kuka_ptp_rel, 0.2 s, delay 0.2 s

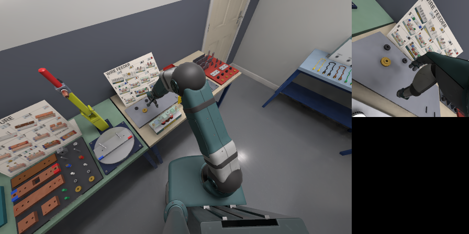R joints -30 42 100 1 -8, 587 322 116, 5 -6 -100, 80 60 1, 74, tips 15 2 124, 21 91 126, 4 92 125. Torso joints 716. Base. Head -2 57. Camera 10 171 804, 54 -1 -84, -3 -100 0

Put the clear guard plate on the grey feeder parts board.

PTP_REL {A1 0.58, A2 -4.16, A3 8.56, A4 -4.26, A5 -2.59}
GRIP(73.7)
